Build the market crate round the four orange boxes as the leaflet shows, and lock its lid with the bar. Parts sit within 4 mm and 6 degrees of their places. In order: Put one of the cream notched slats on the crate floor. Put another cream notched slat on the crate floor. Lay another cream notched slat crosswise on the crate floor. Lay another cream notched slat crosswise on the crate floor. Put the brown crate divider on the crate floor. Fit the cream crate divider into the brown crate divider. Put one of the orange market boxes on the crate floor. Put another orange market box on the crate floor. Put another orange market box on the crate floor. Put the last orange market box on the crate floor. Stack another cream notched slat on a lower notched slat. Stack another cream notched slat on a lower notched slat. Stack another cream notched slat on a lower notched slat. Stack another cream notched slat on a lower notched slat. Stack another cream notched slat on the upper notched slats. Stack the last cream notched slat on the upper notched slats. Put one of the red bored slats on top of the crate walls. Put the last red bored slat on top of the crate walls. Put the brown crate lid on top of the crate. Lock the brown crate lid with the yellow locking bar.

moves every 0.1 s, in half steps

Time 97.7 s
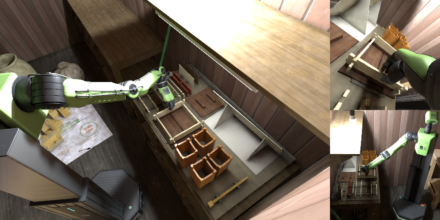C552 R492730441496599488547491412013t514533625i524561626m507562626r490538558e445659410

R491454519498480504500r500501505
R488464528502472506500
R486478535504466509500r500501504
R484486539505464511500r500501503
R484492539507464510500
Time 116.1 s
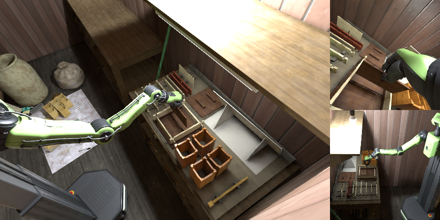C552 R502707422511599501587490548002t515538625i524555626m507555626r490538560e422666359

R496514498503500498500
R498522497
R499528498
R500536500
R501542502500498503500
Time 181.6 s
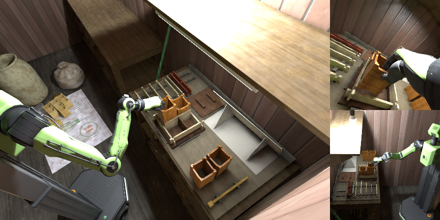C552 R479706417530594515586467538002t515538623i525555625m508557626r490537559e424699335

R502528499501500502500
R502532499500500503500
R502536499501498502500
R502538499501498502500
R500536497501498502500
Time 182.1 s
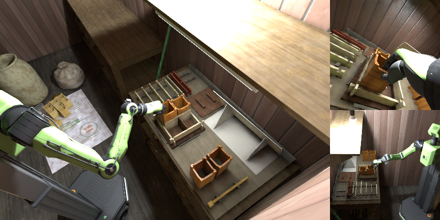C552 R480716417527595515587469539002t515538623i525555625m508557626r490537559e421700333

R502528499501498502500
R500522500
hold
hold
R499500498
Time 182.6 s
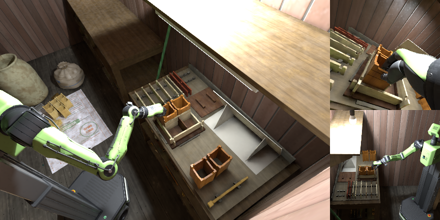C552 R480720417526595516587470540002t515539623i525555625m508557626r490537559e420701332

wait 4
Rt502515494i498493497m499492496
R500498500t500499500i500499500m500499500
R500496500t500498500i500501500m500501500
R500492500t500497500i500503500m500502500
R500480500499502498500t500497500i500504500m500504500
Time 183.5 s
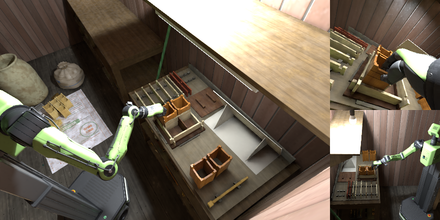C552 R480720417526595516587470540007t515535624i525556626m508559626r490537559e420701332

R500464500498502497500t500495500i500507500m499506499r500501502
R501446492499506496500i499506500m499504499r500501504
R504438482499512496500r500501504
R511456457497522500500i499501500m499500500r500502504
R517482435496530505500i499500500r500502504
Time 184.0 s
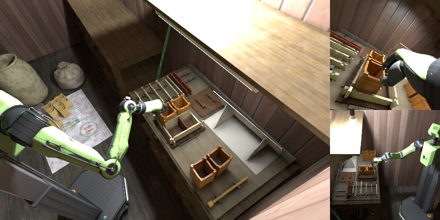C552 R481708413529595512589468532018t515531624i524563626m507563625r490539563e425697332

R519504424497536507500t500500501
R521514423497538507500
R519524424497538507500
R520530426497538507500
R520534426498538504500
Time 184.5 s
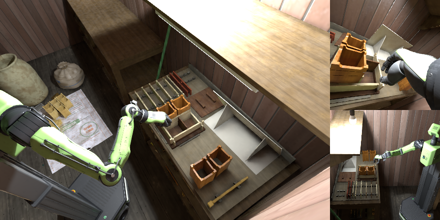C552 R486712393526597502597474502018t515531625i524563625m507563625r490540566e429691322

R519536424498538504500
R518538425497538502500
R518538425497538502500
R516538427497538502500
R516540427496538501500
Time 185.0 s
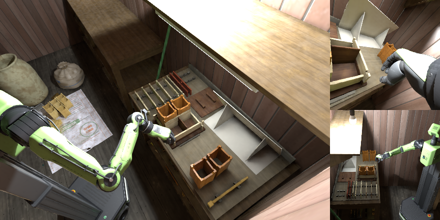C552 R491722374522597492593477470018t515531625i524563625m507563625r490540566e430687315

R516542424497536500500
R515542425496536498500
R514538431498536497500
R511534437498532497500
R510528449498526497500
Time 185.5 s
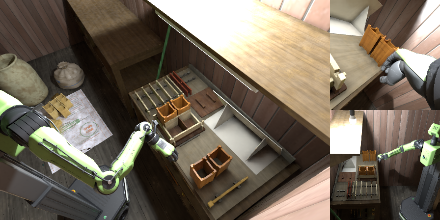C552 R494733355519597484578475443018t515531625i524563625m507563625r490540566e429686312

R506522461499520498500
R504512478499510498500
hold
hold
hold
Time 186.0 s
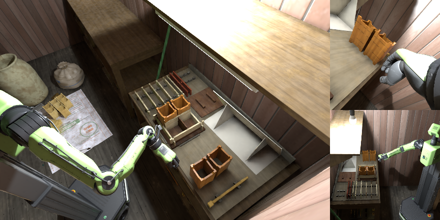C552 R495736350519596482573474437018t515531625i524563625m507563625r490540566e428686312

R500494500
R500484500e501486502
R500468500e500470500
R498454501e501456502
R498444501e503450500
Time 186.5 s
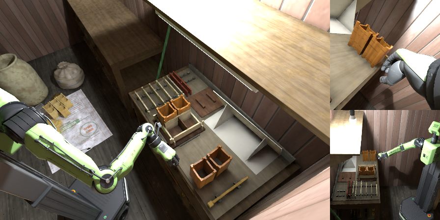C552 R495728350519596481573473437018t515531625i524563625m507563625r490540566e429681312

R500442500e503450500
R500446500e502452499
R499450498e500452500
R499452498e500454500
R499452498e500454500
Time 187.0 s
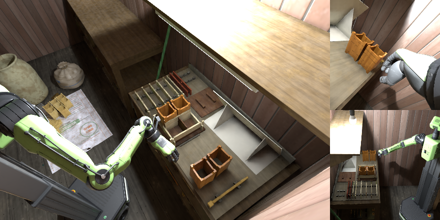C552 R495715350519596481573473437018t515531625i524563625m507563625r490540566e429668312

R500460500e498456501
R500474500e497466502
hold
hold
R500500500
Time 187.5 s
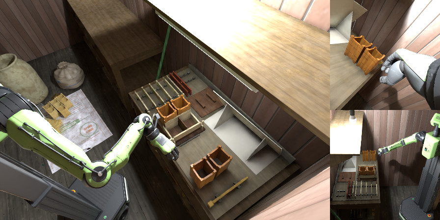C552 R495711350519596482573474437018t515531625i524563625m507563625r490540566e428661312

hold
hold
B501500499
B509500494
B521500486
B535499478
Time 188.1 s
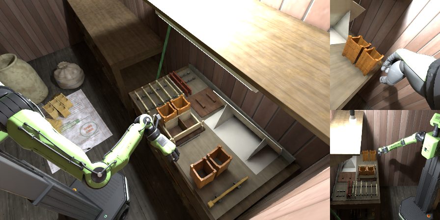C552 R497710348519596481571474435018t515531625i524563625m507563625r490540566e429661312

B546499472
B556499466
R502502503 B562498461
R500500500500502500500 B565498456
R499500496 B566498455
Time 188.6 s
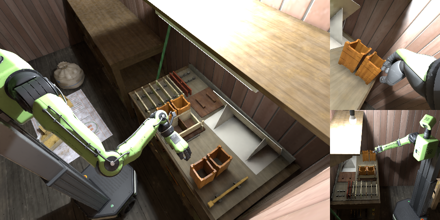C552 R512710350516596479562473426018t515531625i524563625m507563625r490540566e440661323

R500500497 B563498457
B558498460
B548499466
B537499474
B524500482
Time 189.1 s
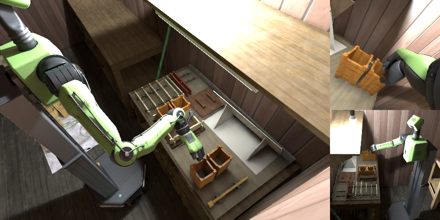C552 R526711348513596477551473418018t515531625i524563625m507563625r490540566e450661331

R493496497 B512500492
hold
hold
hold
hold
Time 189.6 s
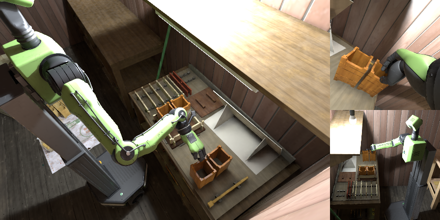C552 R527710348513596477550474418018t515531625i524563625m507563625r490540566e452661332

hold
hold
hold
hold
hold
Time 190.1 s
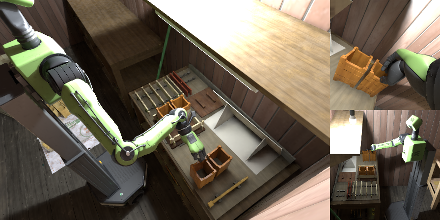C552 R527710348513596477550474418018t515531625i524563625m507563625r490540566e452661332

hold
hold
hold
R500518490503504500500
R499536481503508500500
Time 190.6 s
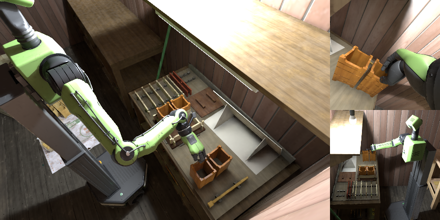C552 R527713347512597477548474416018t515531625i524563625m507563625r490540566e451661332

R498542484504506502500
R500536493506502501500
R502530499506500501500
R500528500506500501500
R498524501
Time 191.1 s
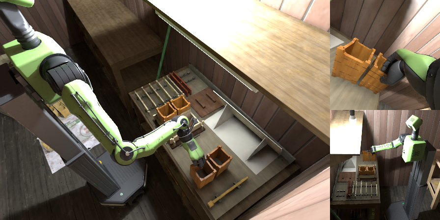C552 R527722345510598481547479414018t515531625i524563625m507563625r490540566e450664334

R500518500503498500500
R500510500
R500504500502500499500
hold
hold
hold
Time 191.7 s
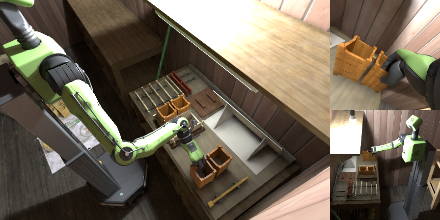C552 R527724345511598483547480414018t515531625i524563625m507563625r490540566e449665334

Rt500506500i500495500m500495500
hold
Rt500506500i500494500m500495500
Rt500506500i500494500m500495500
Rt500506500i500494500m500495500
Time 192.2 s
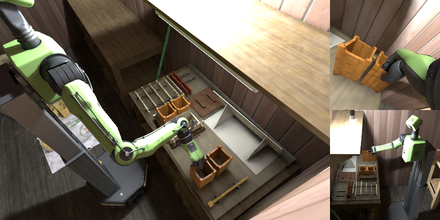C552 R527723345511598483547480414006t515537625i524557626m507558626r490540566e449665334

Rt501506498i499496499m499497499
Rt502518493i498492496m499492496r500500498
Rt504528486i497487493m499488492r500500497
Rt504531485i497485493m499486492
Rt504531485i496484493m499485492r500500497
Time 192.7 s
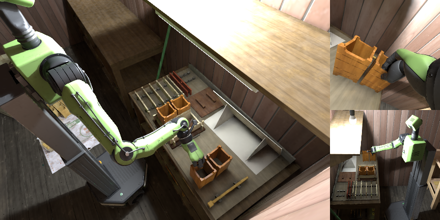C552 R527724345511598483548480414002t515539624i524556625m507557625r490540563e449665334

Rr500500497
hold
Rt504530485r500501497
hold
Rr500497498
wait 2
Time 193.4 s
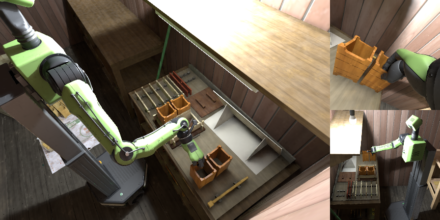C552 R527724345511598483548480414002t515539624i522556625m509557625r490538558e449665334

hold
hold
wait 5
R498478501496500498500
R498456501493500497500
R497432502488500497500
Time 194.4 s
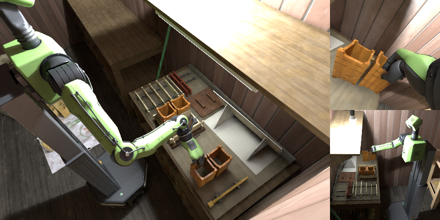C552 R527718345512597480547476415002t515540624i522557625m509557625r490538558e450664333

R492418503485498496500
R485402506482492496500
R477394509478484496500
R473396514476476495500
R477406519478470494500
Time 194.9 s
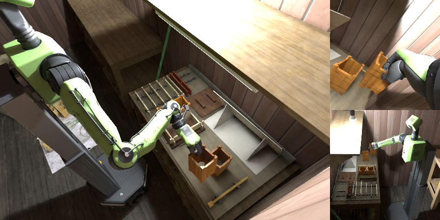C552 R523693347520592465556460428002t515540624i522557625m509557625r490538558e453652325

R488428528484466495500
R501450536491464494500
R512470541496462495500
R515482541498460497500
R518490541500460497500
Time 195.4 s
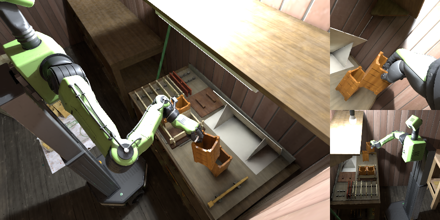C552 R525683357536588469575453453002t515540624i522557625m509557625r490538558e457638318

R520494545502460499500
R521494546500460500500
R521494546500462500500
R522496544500464500500
R522496541501466502500
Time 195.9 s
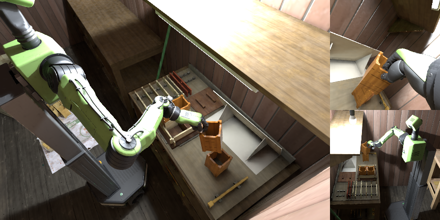C552 R531682369544588483586453480002t515540624i522557625m509557625r490538558e462625317

R517496534498472501500
R512496526498478501500
R506498515
R502498506500496500500
hold
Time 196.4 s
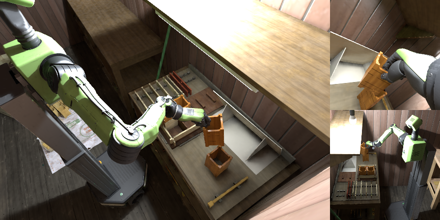C552 R533682373545589488588454492002t515540624i522557625m509557625r490538558e465618319

hold
hold
hold
hold
hold
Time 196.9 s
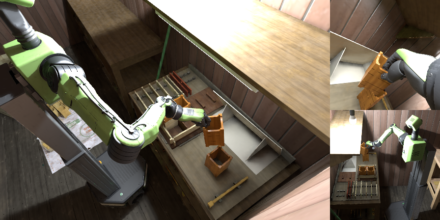C552 R533682373545589488588454492002t515540624i522557625m509557626r490538558e465617319

hold
R500496503
hold
hold
hold
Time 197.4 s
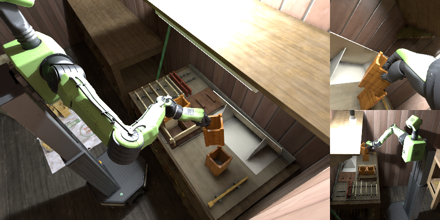C552 R533682373545589488588454491002t515540624i522557625m509557626r490538558e465619319

B497500505
B490500518
R498496501 B480499536
R496494501 B471499553
R494494502 B465498564
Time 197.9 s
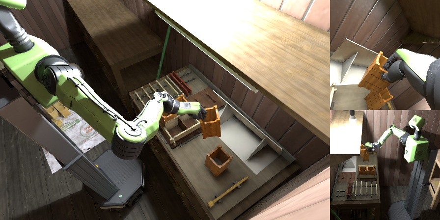C552 R529682386546589493589454501002t515540624i522557625m509557626r490538558e466619322

B463498568
B464498565
B469498555
B477499540
B488499520
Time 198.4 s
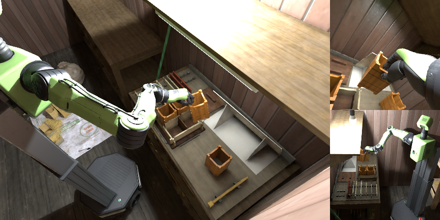C552 R517682406546589502587454518002t515540624i522557625m509557626r490538558e468621332

R501500502
R503500500
hold
hold
hold
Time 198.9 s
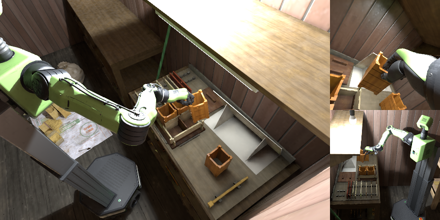C552 R518682406546589502587454519002t515540624i522557625m509557626r490538558e469619333

hold
hold
hold
R501512504501494504500
R501524509503488508500
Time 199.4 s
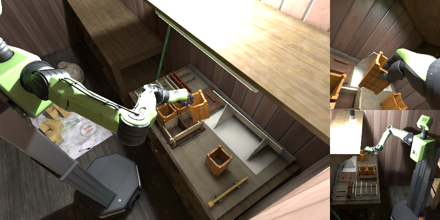C552 R518684407545589503587456520002t515540624i522557625m509557626r490538558e469618333

R503532510501482512500
R504534512498478511500e513464518
R504532512497478512500e516458525
R503528510495480511500e512468521
R503522508496482508500
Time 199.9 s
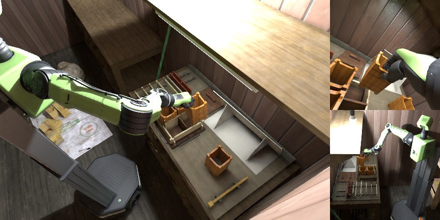C552 R519692409534594508586465537002t515540624i522557625m509557626r490538558e472611337

R502516503497486507500
R500508500498492504500
hold
hold
hold
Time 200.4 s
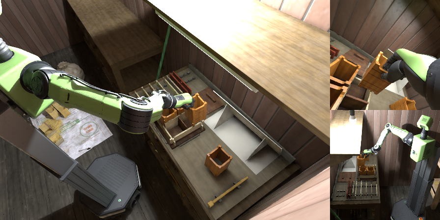C552 R519694410531595509585468542002t515540624i522557625m509557626r490538558e472610338

R498498501
hold
hold
hold
hold
hold
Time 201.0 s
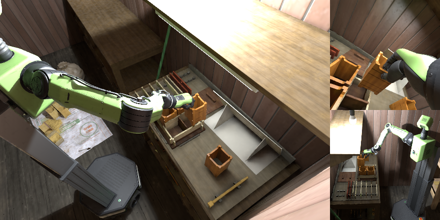C552 R519694410531595509585468542002t515540624i522557625m509557626r490538558e472610338

hold
R498498501
R496496501
R494496502
R496496501499500498500
hold
R496498501
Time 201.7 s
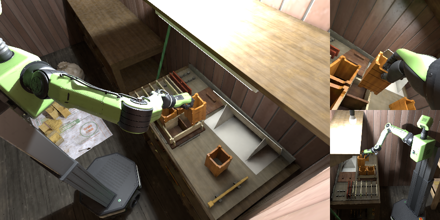C552 R518694410532594508585468542002t515540624i522557625m509557626r490538558e472610338

R490502503501498502500
R484504505502498503500
R479506505502498506500
R479506505502496506500
R490512500504496505500
